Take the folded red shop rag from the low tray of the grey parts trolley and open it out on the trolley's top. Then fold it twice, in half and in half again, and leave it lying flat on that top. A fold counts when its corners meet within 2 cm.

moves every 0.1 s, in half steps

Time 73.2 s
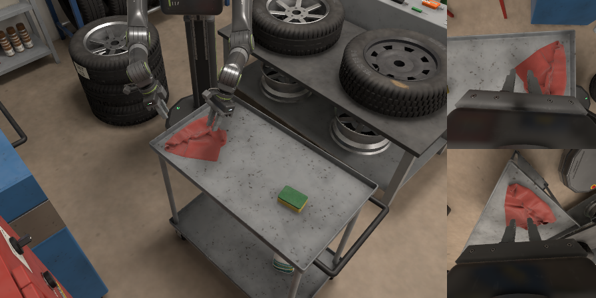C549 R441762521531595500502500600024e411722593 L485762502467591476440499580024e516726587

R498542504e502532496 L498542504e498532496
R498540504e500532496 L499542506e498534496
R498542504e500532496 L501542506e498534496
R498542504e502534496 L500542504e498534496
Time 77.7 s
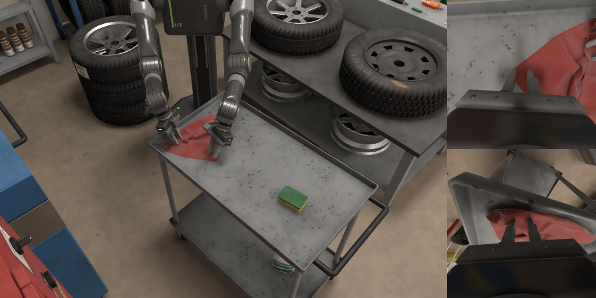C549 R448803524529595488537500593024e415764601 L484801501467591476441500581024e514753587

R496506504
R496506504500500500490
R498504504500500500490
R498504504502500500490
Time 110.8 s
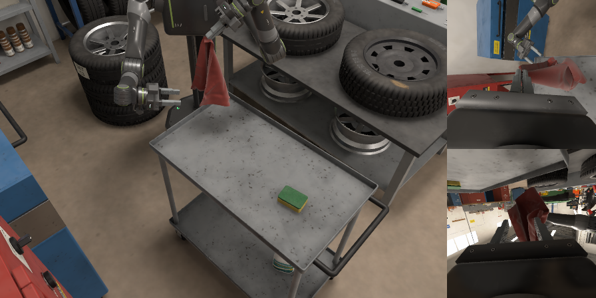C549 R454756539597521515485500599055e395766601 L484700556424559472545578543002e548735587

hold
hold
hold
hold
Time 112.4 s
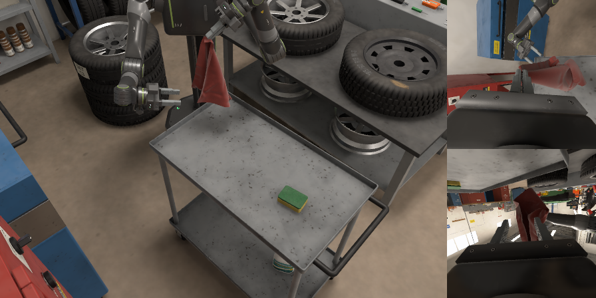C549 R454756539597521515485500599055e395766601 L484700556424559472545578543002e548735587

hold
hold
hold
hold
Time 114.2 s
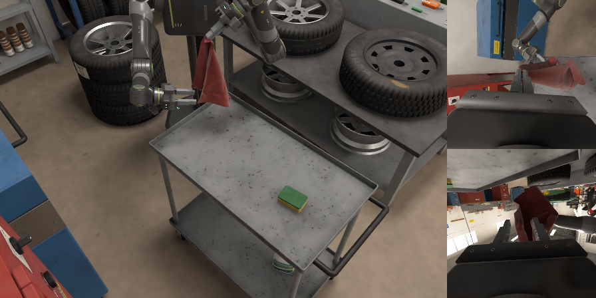C549 R470757540597520515485500599047e405767602 L484700556424559472545578543002e548735587

R533500504
R527500505
R515498504
hold
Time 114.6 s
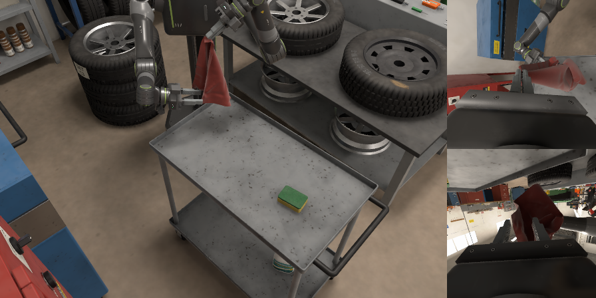C549 R475757541597520515485500599047e409767602 L484700556424559472545578543002e548735587

hold
R496498504500500500460
R496500504500500500460
R498500502500500500460
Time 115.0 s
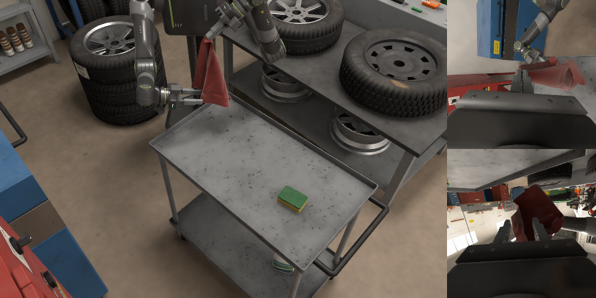C549 R475758541597520515485500599044e409767602 L484700556424559472545578543002e548735587

R498498502
R498496504500500500463
hold
hold
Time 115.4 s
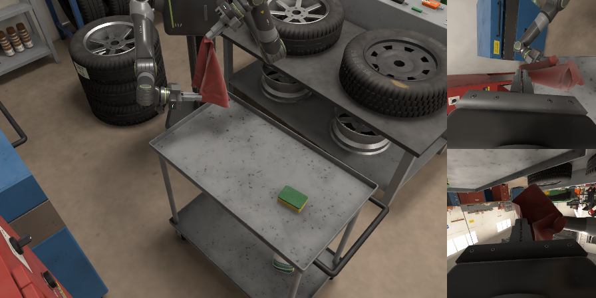C549 R475757541597520515485500599002e409767602 L484700556424559472545578543002e548735587

hold
hold
hold
hold
hold
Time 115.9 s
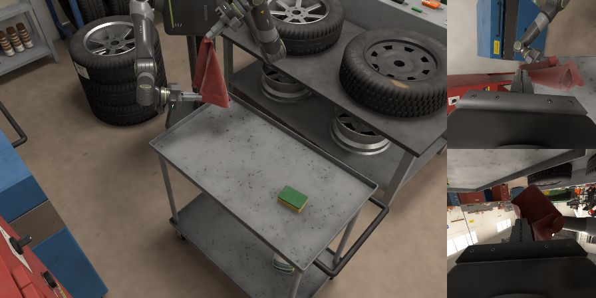C549 R475757541597520515485500599002e409767602 L484700556424559472545578543002e548735587

hold
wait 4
R486486502496502502500 L497500510498504500500
R472474501492502505500 L494502517496508500500
R462464500491502507500 L490502523496510500500
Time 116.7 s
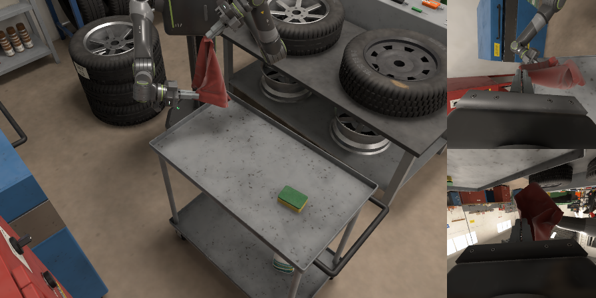C549 R471754540596524513486503599002e407767602 L484701558423558474547579539002e548735587

R456458501489502507500 L491504527498512500500
R454456501487502508500 L491504529498514500500
R454454499487502508500 L491504529496516500500
R454452499487502509500 L491504529496516500500
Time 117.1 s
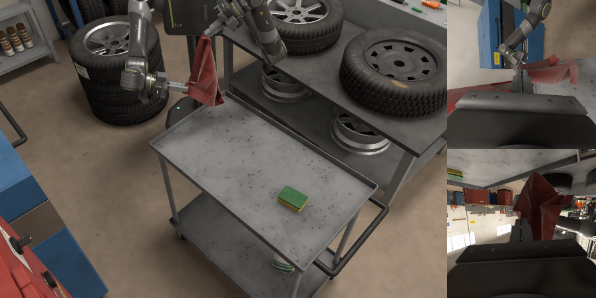C549 R461744540595531509487511599002e400763599 L482702564420557481550580532002e549737588

R452454501487502509500 L491504529496514500500
R452454501485502510500 L489506531496514500500
R452454503485504510500 L488512534496516500500
R453454507483504510500 L488520538494518501500
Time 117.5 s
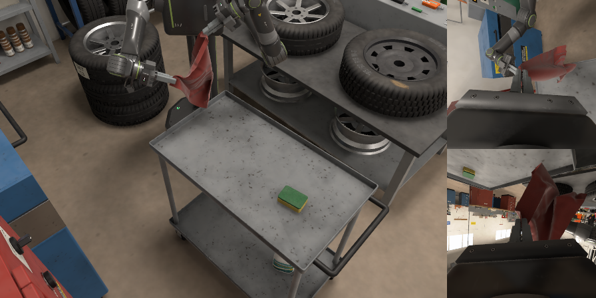C549 R451734540592539502489521597002e392757597 L480705570418557489553581524002e550739588

R453454511481502510500 L487528542494518503500
R453456511481502512500 L485532544494518503500
R453456511483504512500 L485532544494520503500
R455456513483504512500 L487532544494518503500
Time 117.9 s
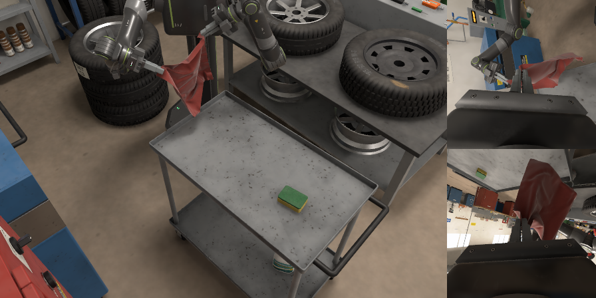C549 R440724542588547494489534594002e384752596 L477712579416554498554583512002e550747591

R457460513481502512500 L486532540494516503500
R463464510483502510500 L488526536494516503500
R471472507489502507500 L491520529496512502500
R485484506494500505500 L496510517498506502500
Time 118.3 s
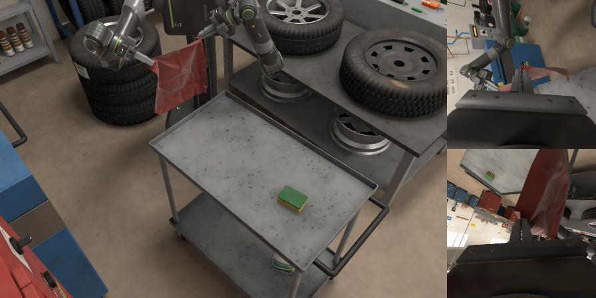C549 R433718543584553487487542590002e377746595 L475717586415553505553585504002e548754593

hold
hold
hold
hold
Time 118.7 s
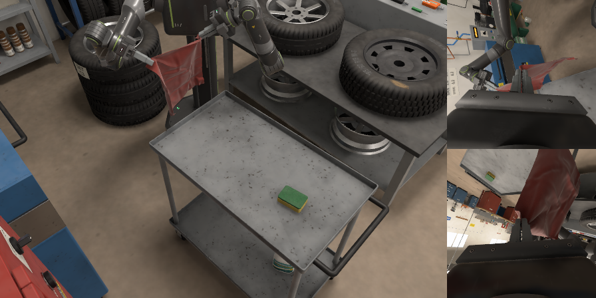C549 R433718543584553488487542590002e377745595 L475717586415552505553585504002e549755594

hold
hold
hold
hold
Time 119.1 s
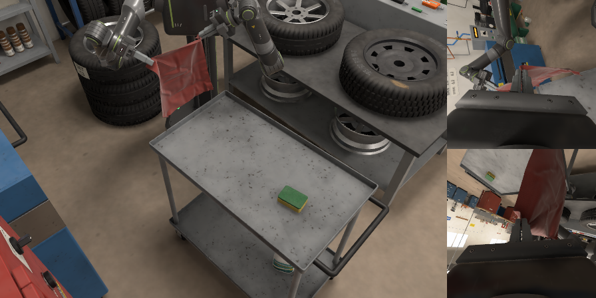C549 R433718544584553488487542590002e377745595 L475717586415552505553585504002e549755594

hold
hold
hold
hold
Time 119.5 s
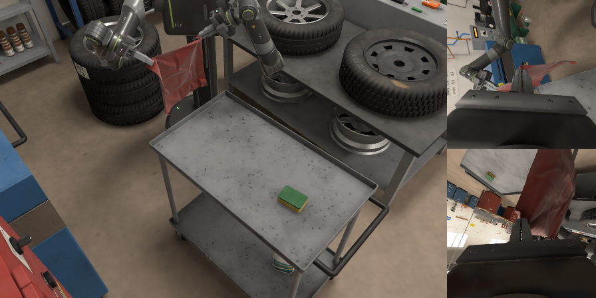C549 R433718544584553488487542590002e377745595 L475717586415552505553585504002e549755594

hold
hold
hold
hold
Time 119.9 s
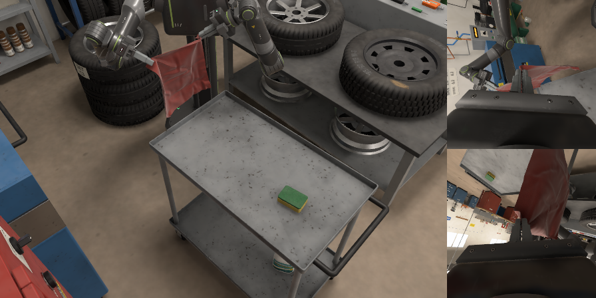C549 R433718544584553488487542590002e377745595 L475717586415552505553585504002e549755594

hold
hold
hold
hold
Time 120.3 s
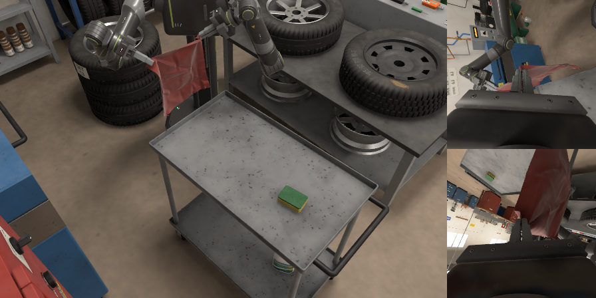C549 R433718544584553488487542590002e377745595 L475717586415552505553585504002e549755594

hold
hold
hold
hold
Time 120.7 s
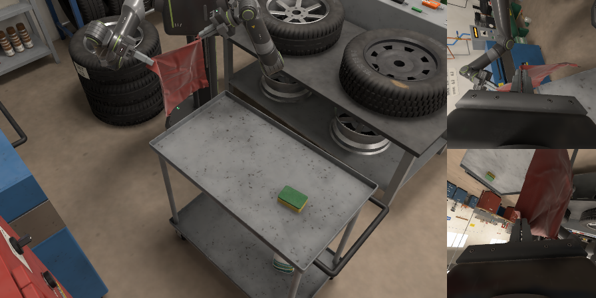C549 R433718544584553488487542590002e377745595 L475717586415552505553585504002e549755594

hold
hold
hold
hold
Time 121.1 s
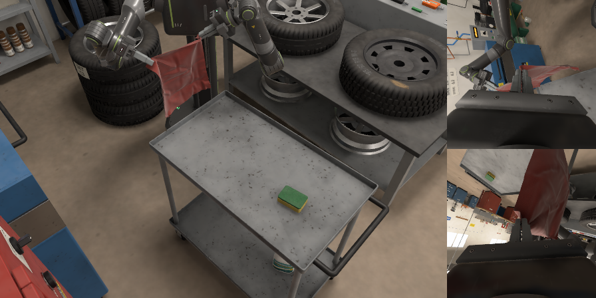C549 R433718544584553488487542590002e377745595 L475717586415552505553585504002e549755594

hold
hold
hold
hold
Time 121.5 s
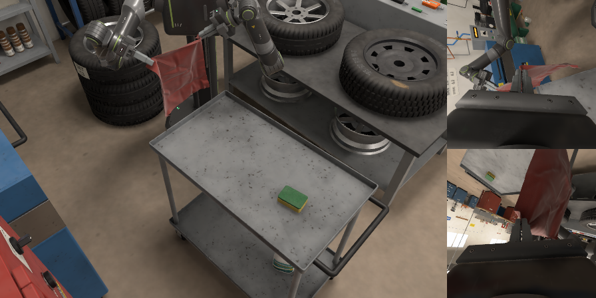C549 R433718544584553488487542590002e377745595 L475717586415552505553585504002e549755594

hold
hold
hold
R498520504496502504500 L500520504498500498500
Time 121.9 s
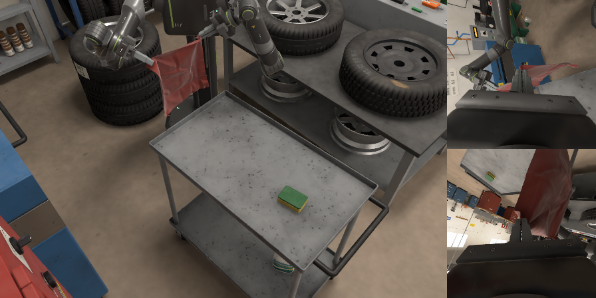C549 R433718544584553487487543589002e377745595 L475718586415553505553585504002e549755594

R498542504495502509500 L501544506498500496500
R498562504495502513500 L503562508497500494500
R496572504494502515500 L503572510497500492500
R498578504494504517500 L503578510497500492500
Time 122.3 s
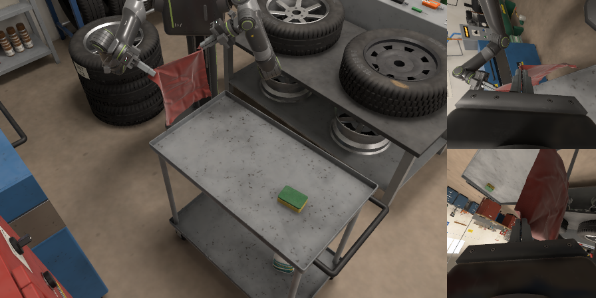C549 R432731544579559484484545588002e378754598 L475731587417556504556583502002e547766599

R498578504494504517500 L505578508497498492500
R504578498494502517500 L510578501497496492500
R511576491494502517500 L515576494497496488500
R520574484494502517500 L521574486496496484500
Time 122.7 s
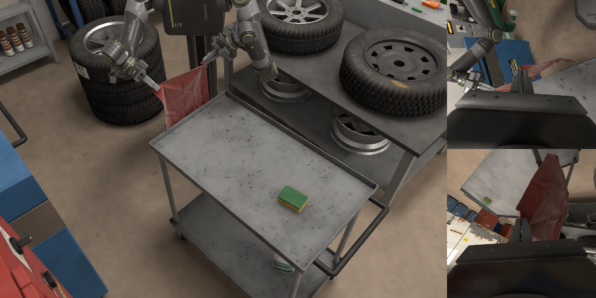C549 R434750542569569479480546586002e384765602 L478750587422562500562578502002e545779609

R524572479494502517500 L526572479496494484500
R524570477494502517500 L528570477496492484500
R526568477494502517500 L528568477496492482500
R527566475494502517500 L525566475498492482500
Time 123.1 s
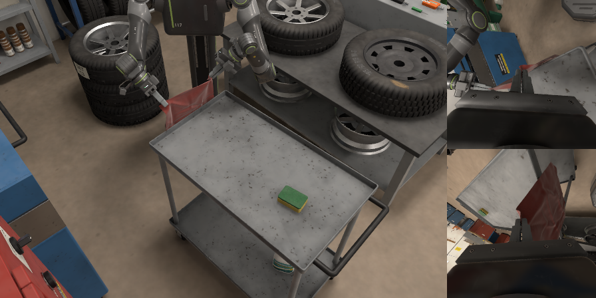C549 R440767537559577475475547585002e395771605 L484767581430572495571570504002e544787617

R527562473494502515500 L527564473498492484500
R529554471493502513500 L533556470498492486500
R533546470491502511500 L535544470499492488500
R535540468491502509500 L537540468499492488500
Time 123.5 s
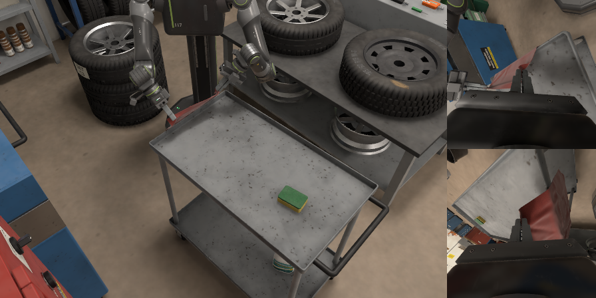C549 R447779529552580471471549583002e406774606 L491779574438578490578563508002e545790622

R534540466493502509500 L536540466501492488500
R534538466493502509500 L534540466501492488500
R535538468493502509500 L534540466501492488500
R535536468493502507500 L537538468501492488500
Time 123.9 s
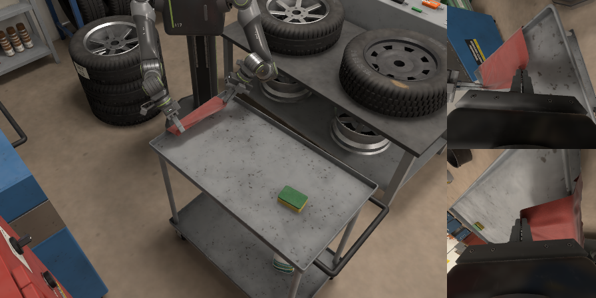C549 R454787522546582467469550581002e414772606 L498787567445583488582556512002e547790624

R534534466491502507500 L537534468501492488500
R534528466489502505500 L536528466501494488500
R534524466486504504500 L536524466503494488500
R534522466486504504500 L534522466503492488500
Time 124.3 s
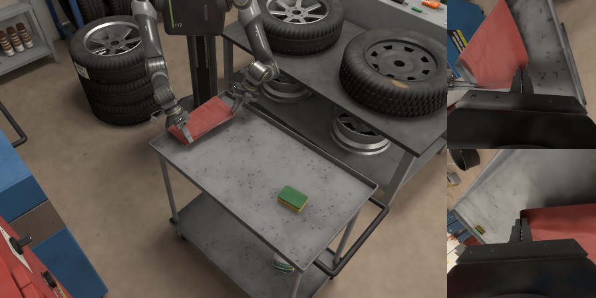C549 R464795513542581459468555577002e421768605 L508795558454588487586548518002e549789623

R534520466486504504500 L534520466503492488500
R534520466486504502500 L536520466503492488500
R533518468486504502500 L537522468503492488500
R527516473488504501500 L529518473501494490500
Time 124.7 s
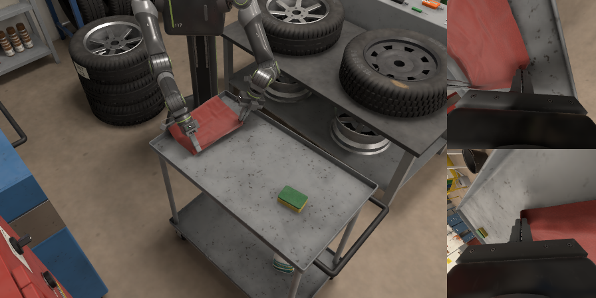C549 R471800506539578451469561573002e426762602 L515800550462592487589540523002e549786619

R520512480492502501500 L522512479501496492500
R509504491 L511504491
hold
L498498502
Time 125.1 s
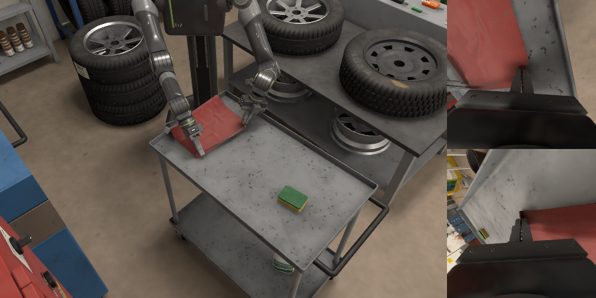C549 R474802502538577449469563571002e428757600 L518801547465593487589537525002e549785618

hold
hold
hold
R497496506 L498496502
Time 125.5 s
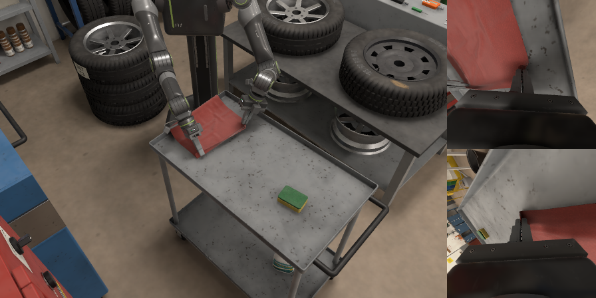C549 R474802502538577449469563571002e428757600 L518802547465593487589537525002e549785618

L496496502
R497496506
hold
hold
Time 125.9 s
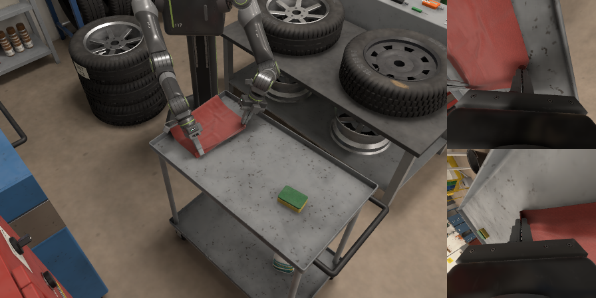C549 R474802503538577448469563571002e428758601 L517801547465593487589537525002e549785618

R498498504498502500500
hold
hold
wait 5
R496492504500500500516 L500498502500498500522
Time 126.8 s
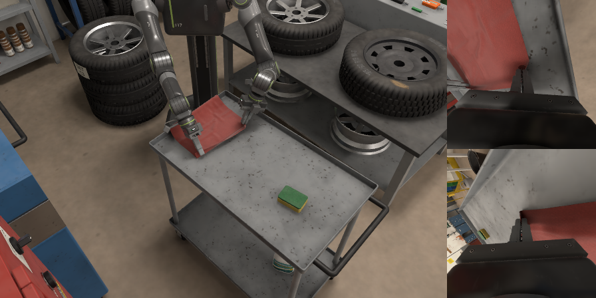C549 R474802503538576448469564571002e428759601 L518801547465593487589537525002e549785618

R496486504 L500494502
R497476506 L498482502
R495470507 L496468502500500500524
R491462509 L494454501500498500500
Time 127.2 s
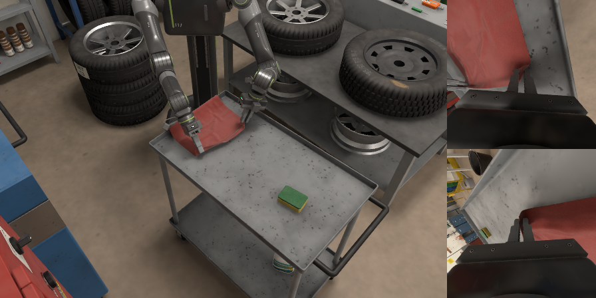C549 R473797503538577448469563571013e428759601 L518798547465593487589537526018e550784616

R487454511500498500509 L489446495498492502518
R472452523498494500500 L478450486498482504500
R452454536496488502507 L468458479499472508509
R435462545494484503500 L461462474497468510500
